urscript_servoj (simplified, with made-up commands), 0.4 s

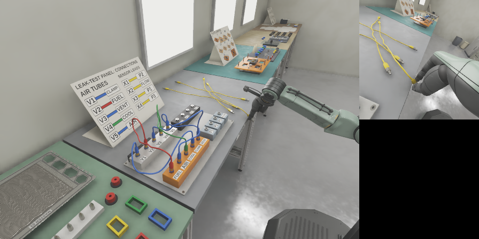R joints 0 0 110 -38 -93 87, 530 -124 865, 27 -2 -96, 1 -100 2, 3, tips 20 35 150, 23 62 150, 8 53 79, -13 50 70. Torso joints 692. Base. Camera 373 808 1410, 45 -70 -55, -85 -53 -2
servoj([-0.0044, -0.0062, 1.9201, -0.6631, -1.6228, 1.5155])
rq_move(249)
set_thumb([0.020, 0.035, 0.150])
set_index([0.023, 0.062, 0.150])
set_middle([0.008, 0.053, 0.079])
set_ring([-0.013, 0.050, 0.070])
set_torso([0.692])
set_base([0.000, 0.000, 0.0000])

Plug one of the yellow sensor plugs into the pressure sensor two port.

servoj([-0.0050, -0.0049, 1.9138, -0.6623, -1.6211, 1.5175])
rq_move(255)
set_thumb([0.020, 0.047, 0.147])
set_index([0.024, 0.054, 0.148])
set_middle([0.008, 0.052, 0.084])
set_ring([-0.013, 0.049, 0.074])
set_base([0.000, 0.000, 0.0001])
